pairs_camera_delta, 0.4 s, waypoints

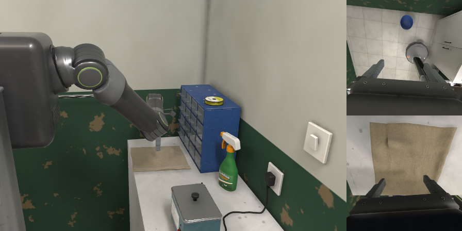R -89 133 1409, -2 95 31, 33 30 -90, 105. L -823 -132 911, -3 94 34, 98 -5 22, 110. Camera 1576, 3 -94 -34

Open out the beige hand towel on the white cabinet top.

R: position x=-39 y=-8 z=+13 rotation rx=+0.6 ry=-14.8 rz=-5.0 grip=-39 | L: position x=+0 y=+0 z=+1 rotation rx=+0.1 ry=+0.0 rz=+0.0
